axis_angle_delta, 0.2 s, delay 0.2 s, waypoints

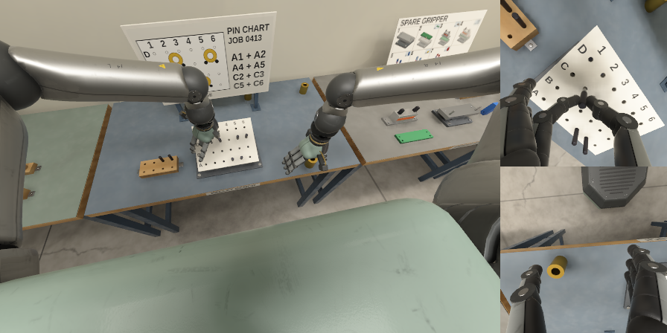R 402 -284 944, 0 0 -100, 0 100 0, 126, tips 0 -75 145, 23 74 147, 0 74 147, -23 74 147. L 573 60 965, 33 5 -94, 69 -70 21, 6, tips 0 12 144, 23 -78 145, 0 -12 146, -23 -89 140. Base. Camera 120 -14 1511, 48 -10 -87, -20 -98 0

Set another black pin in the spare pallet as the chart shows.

right position: 0.0 0.0 0.0; rotation: -0.82 -0.52 0.23 0.1; index: 0.0 0.0 0.0; middle: 0.0 0.0 0.0; ring: 0.0 0.0 0.0
left position: 0.2 0.0 -0.6; rotation: 0.84 0.53 -0.01 0.5; gripper: 0.0; thumb: 0.0 -1.3 -0.6; index: 0.0 0.0 0.1; middle: 0.0 2.1 -1.0; ring: 0.0 0.0 0.0
base: 0.0 0.0 0.0
